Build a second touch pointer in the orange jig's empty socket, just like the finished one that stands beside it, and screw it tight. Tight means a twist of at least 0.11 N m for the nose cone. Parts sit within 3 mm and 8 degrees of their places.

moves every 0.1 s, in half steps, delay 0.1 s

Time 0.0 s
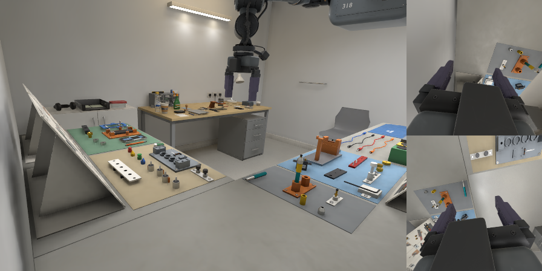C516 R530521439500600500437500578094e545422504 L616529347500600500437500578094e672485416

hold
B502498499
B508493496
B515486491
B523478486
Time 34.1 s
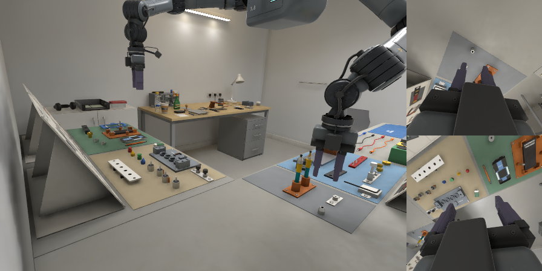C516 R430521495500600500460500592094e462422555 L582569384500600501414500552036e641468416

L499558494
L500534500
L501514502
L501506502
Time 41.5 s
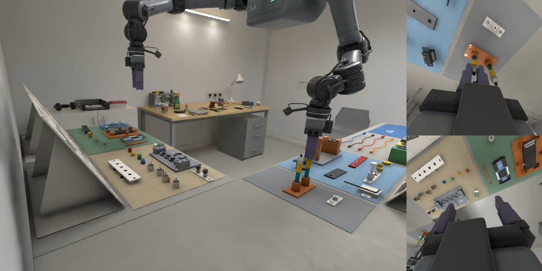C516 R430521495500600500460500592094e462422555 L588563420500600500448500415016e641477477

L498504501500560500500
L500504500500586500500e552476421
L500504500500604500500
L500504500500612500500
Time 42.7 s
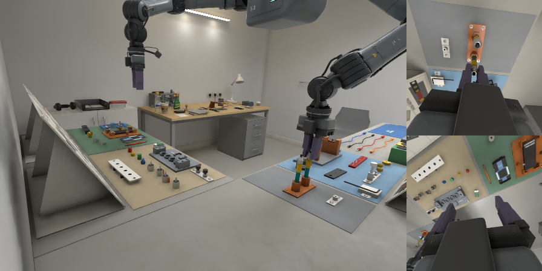C516 R430521495500600500460500592094e462422555 L588563420499600500462500593016e656455419

L502504499499614498500
L502504499499614498500
L502504499499614498500
L501504497500614500500
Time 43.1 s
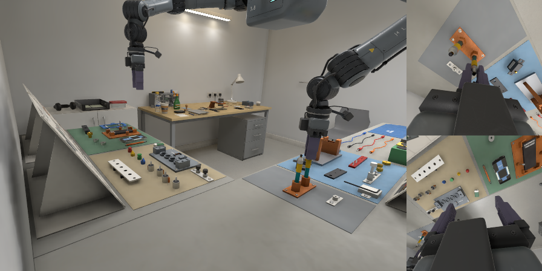C516 R430521495500600500460500592094e462422555 L588563420500600500546500589016e649447403

L501504497500614500500
L499504498500614500500
L500504500500614500500
L500504500498614501500
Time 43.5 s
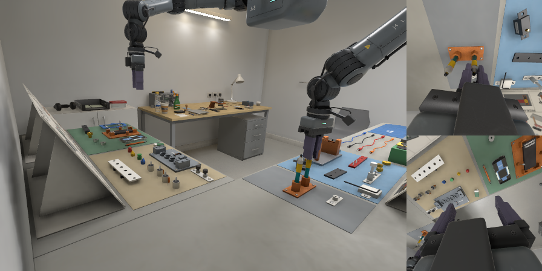C516 R430521495500600500460500592094e462422555 L588563419500600500597500524016e641443394

L500504500498614501500
L498504501499614498500
L500504500499614498500
L501504502500614500500
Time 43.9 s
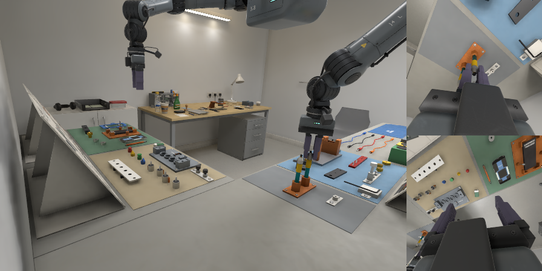C516 R430521495500600500460500592094e462422555 L588563419500600500582500442016e636441389

L501504502500614500500
L501504502500614500500
L501504502500614500500
L501504502500614500500
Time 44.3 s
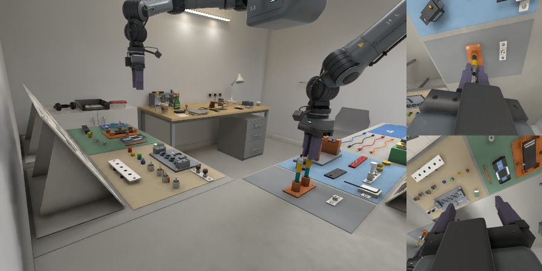C516 R430521495500600500460500592094e462422555 L588563420500600500510500400016e633439386

L501504502499614498500
L501504502499614498500
L502504499500608500500
L502504499500572500500
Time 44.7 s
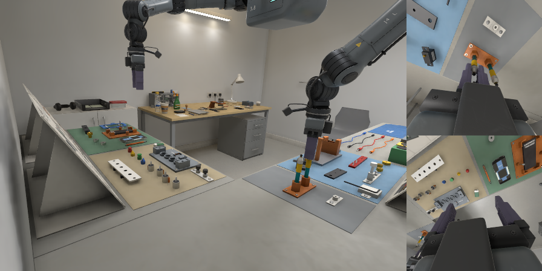C516 R430521496500600500460500592094e462422555 L587563420500600500432500427016e631438385

L500504500500534500500
L500504500500518500500
L500504500500516500500
L500504500500514500500
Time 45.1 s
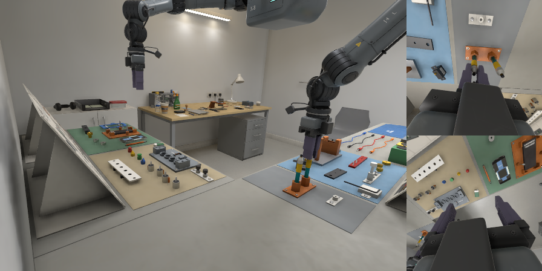C516 R430521495500600500460500592094e462422555 L588563420500600500414500449016e630438384

L500504500500514500500
L500504500498514501500e491500495
L497504504500514500500e476498487
L497504504500514500500e462494481
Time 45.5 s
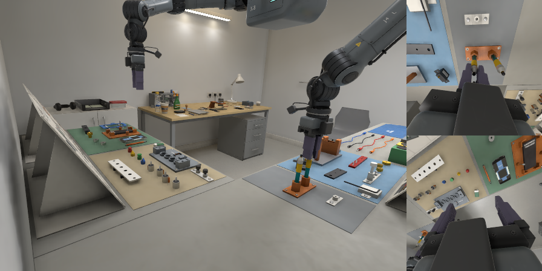C516 R430521495500600500460500592094e462422555 L588563420500600500409500458016e628437383

L500504500500512500515e462490481
L501504497500508500511
hold
L502502499
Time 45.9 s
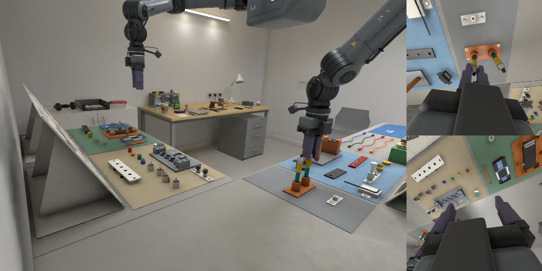C516 R430521495500600500460500592094e462422555 L587563420500600500406500465016e623436380

hold
hold
hold
hold
L500502500500472500500
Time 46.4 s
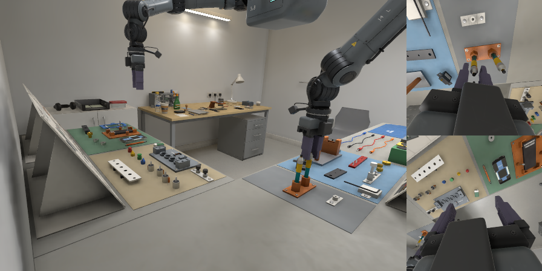C516 R430521496500600500460500592094e462422555 L588564420500600500406500465027e623436380

L500502500500440500500
L500500500500416500500
L498500501500398500500
L501500502500392500500
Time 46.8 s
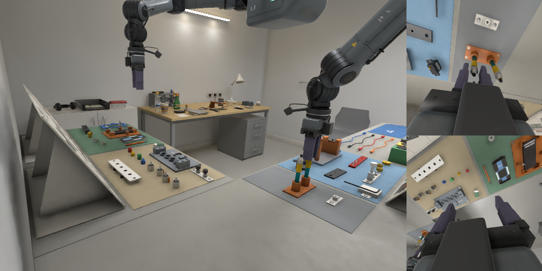C516 R430521495500600500460500592094e462422555 L588564420500600500442500418027e624436381

L500500500500390500500
L500500500500390500500
L497500499500390500500
L500500500500390500500
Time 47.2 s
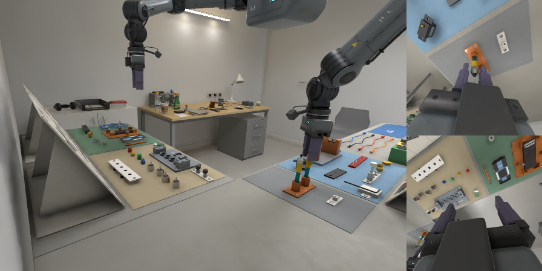C516 R430521496500600500460500592094e462422555 L588564420500600500522500402027e625437382

L502500499500390500500
L501498502500390500500
L500498500500390500500
L500500500500390500500
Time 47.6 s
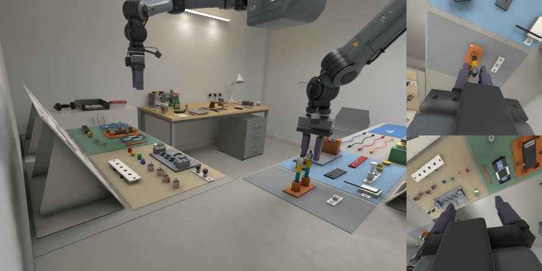C516 R430521496500600500460500592094e462422555 L588563420500600500587500451027e626437382

L500500500500390500500
L500500500500390500500e496502500
L500500500499390498500
L497500499500390500500
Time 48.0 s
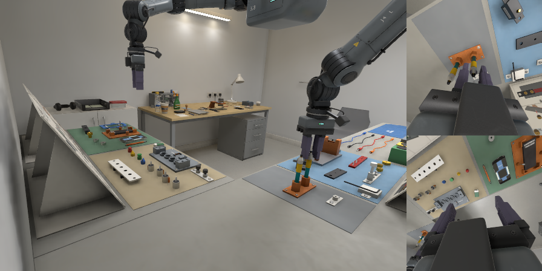C516 R430521496500600500460500592094e462422555 L588563420500600500595500532027e626437382

L501500502502390499500
L500500500500390500500
L498500501500390500500
L501500502500390500500
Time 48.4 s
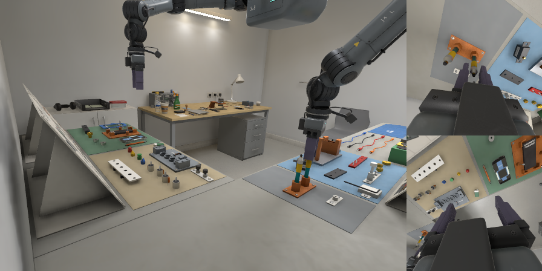C516 R430521496500600500460500592094e462422555 L588563420500600500540500592027e628437383

L499500498500388500500
L500500500500388500500
L500500500500390500500
L500498500500390500500
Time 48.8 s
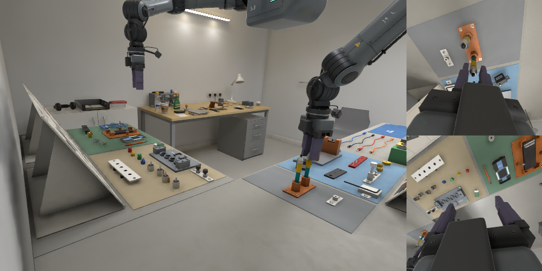C516 R430521496500600500460500592094e462422555 L588563420500600500458500591027e629438384

L500498500500390500500
L502500499500390500500
L502502499500390500500
L502502499502390499500
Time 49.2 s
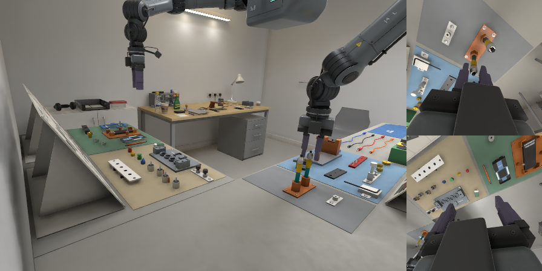C516 R430521496500600500460500592094e462422555 L588563420500600500404500529027e631438385

L498500501502396499500
L495500503500428500500e532516524
L497500504500460500500e556526546
L505500502500474500500e564528558
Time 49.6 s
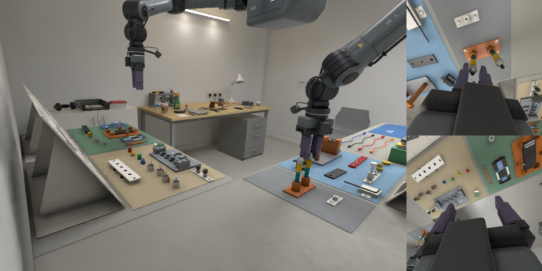C516 R430521496500600500460500592094e462422555 L587563421500600501404500473027e638442391

L503500496498476501500e559528560
L500500496500476500500e551530562
L499500498500476500500e543532566
L499500498499478498500e541534569
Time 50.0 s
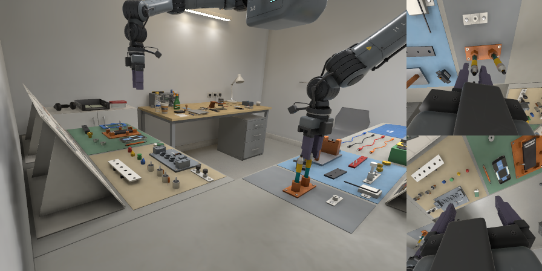C516 R430520495500600500460500592094e462422555 L588563420500600501410500456027e649448404

L500500500499478498500e533536571
L500500500500476500500e529534573
L498500501498466501500e530548606
L499500498498452501500e522566650
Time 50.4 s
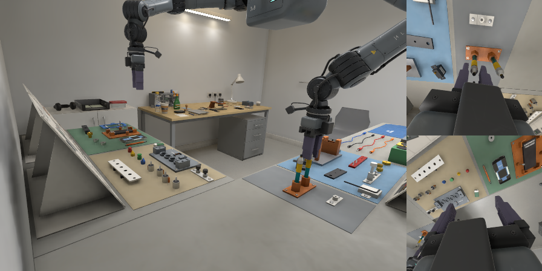C516 R430521495500600500460500592094e462422555 L587563419500600500421500438027e657457423

L502502504500456500473e505558638
L501502502499478498500
L498500496499494498500
hold
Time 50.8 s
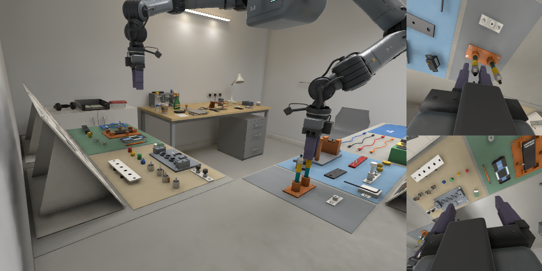C516 R430521495500600500460500592094e462422555 L588563420500600500435500424016e657464440

hold
hold
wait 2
L500500500500528500500e500506518
L501500502500560500500e501500506
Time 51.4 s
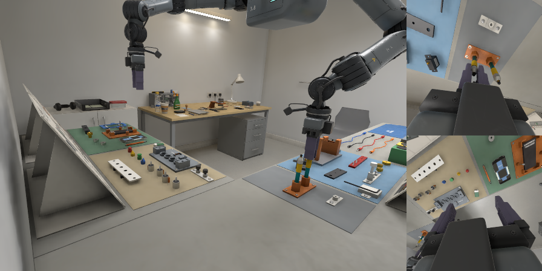C516 R430521495500600500460500592094e462422555 L588563420500600500429501429016e657465442

L498500501500584500500
L500500500500602500500
L500500500501608502500
L500500500501610502500
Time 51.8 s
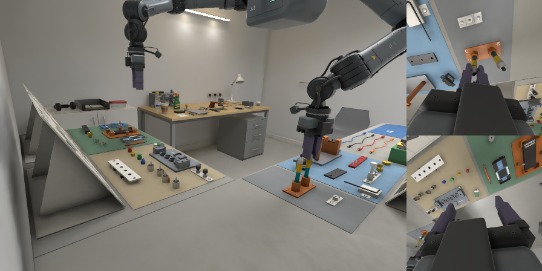C516 R430521495500600500460500592094e462422555 L588563420500600500401500484016e657461433

L500500500500610500500e482460409
L500500500500610500500
L500498500502610499500
L501498502502610499500
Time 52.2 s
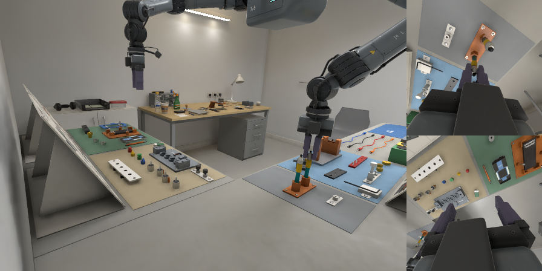C516 R430521496500600500460500592094e462422555 L588563420500600500429500570016e652451410

L501500502500610500500
L501500502500612500500
L500500500502612499500
L500500500502610499500
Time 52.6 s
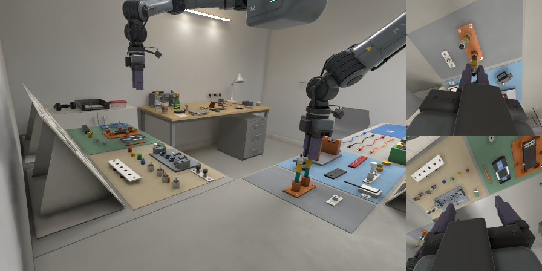C516 R430521495500600500460500592094e462422555 L588563420500600500506500600016e645445398

L501500502500610500500
L501500502500610500500
L501500502502610499500
L501500502502610499500
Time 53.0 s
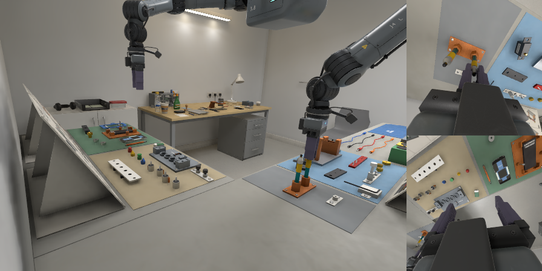C516 R430521495500600500460500592094e462422555 L588563420500600500578500563016e639442392

L501500502500610500500
L501500502500610500500
L501500502502610499500
L501500502502612499500
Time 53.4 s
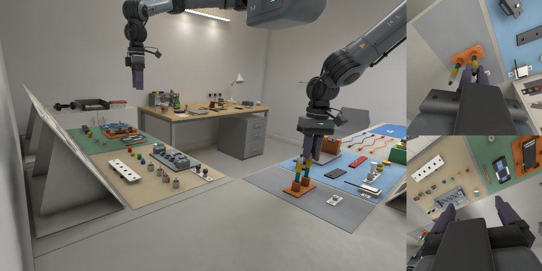C516 R430521495500600500460500592094e462422555 L588563420500600500599500484016e635440388

L501500502500612500500
L501500502500610500500
L501500502502610499500
L500500500502610499500
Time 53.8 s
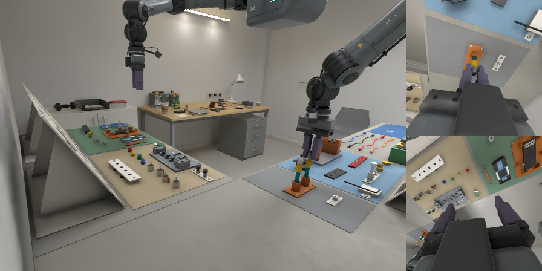C516 R430521495500600500460500592094e462422555 L588563420500600500553500415016e632439386

L501500502500610500500
L501500502500612500500
L501500502500612500500
L500500500502610499500
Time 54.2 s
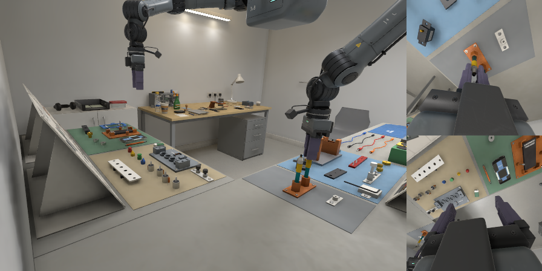C516 R430521495500600500460500592094e462422555 L588564420500600499472499404016e630438385

L500500500502610499500
L501500502502604499500
L501500502500570500500
L501500502500532500500
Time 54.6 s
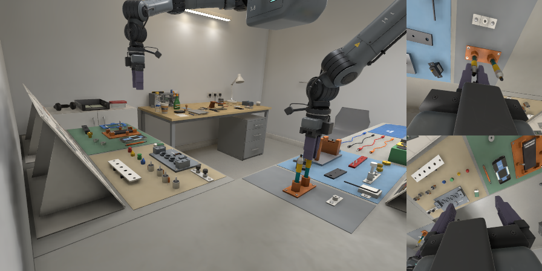C516 R430521495500600500460500592094e462422555 L588564420500600500416500445016e629438384

L500500500502516499500
L500500500502512499500
L501500502500512500500
L501500502500512500500
